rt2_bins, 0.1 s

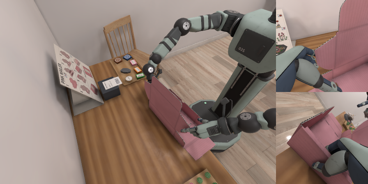R 590 -111 832, 0 0 -100, -9 100 0, 3, tips 12 26 104, 17 41 104, 2 42 105, -10 42 103. L 602 151 952, 7 -67 -74, -100 -9 -1, 61, tips 12 11 103, 13 -89 104, 5 -37 62, -8 -34 55. Base. Camera 907 317 1528, -25 -60 -76, -89 45 -6

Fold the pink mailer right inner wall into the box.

0 128 128 128 128 128 128 255 128 128 128 128 128 128 128 128 128 128 128 128 128 128 128 128 128 128 63 128 128 128 128 128 128 128 128 128 128 128 128 128 128 128
